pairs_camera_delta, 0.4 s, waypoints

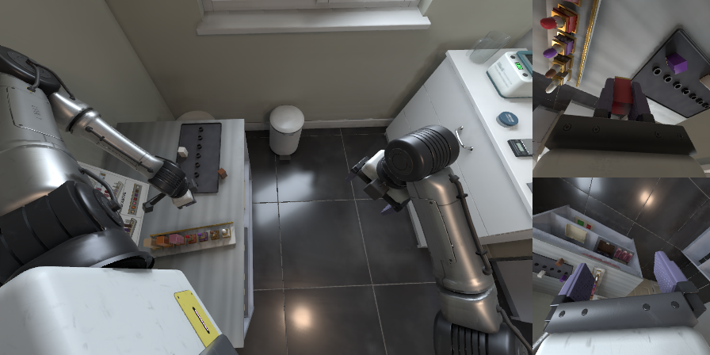R 241 31 504, 0 40 92, 65 70 -30, 94. L -265 70 749, 0 39 92, -43 -83 36, 24. Base. Camera 856, 0 -40 -92

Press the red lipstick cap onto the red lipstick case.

L: position x=-7 y=+115 z=-41 rotation rx=-0.2 ry=+6.0 rz=+14.5 grip=-8 | base forward=+0 left=+0 turn_left=+0.0
